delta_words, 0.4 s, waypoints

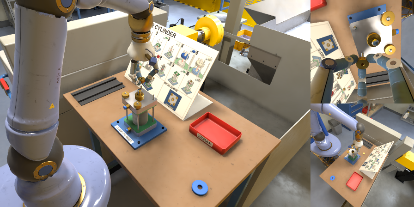R -36 451 684, 0 100 0, -100 0 7, 22, tips 0 -18 146, 17 9 146, -17 9 146. Base. Camera 646, 2 64 77, 100 -3 0

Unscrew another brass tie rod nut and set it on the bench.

R left 12 up 18 away 10 cw 8 close 16t500512495i484492492m516491491 B500500500
